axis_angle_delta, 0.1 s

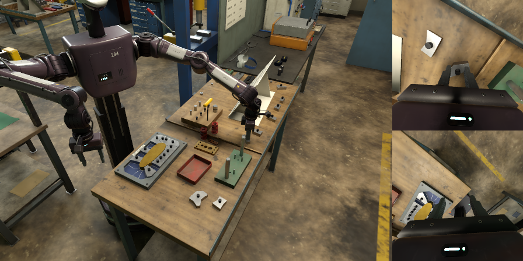R 477 -242 1082, 0 1 -100, -36 -93 -1, 59. L 575 524 899, 0 0 -100, 71 -70 0, 31. Base. Camera 1314 -317 1826, -64 43 -63, 57 82 -2

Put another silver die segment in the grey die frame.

right position: 0.0 0.0 0.0
left position: 0.0 -0.1 -0.5; rotation: 0.55 -0.80 -0.26 0.2
base: 0.0 0.0 0.0
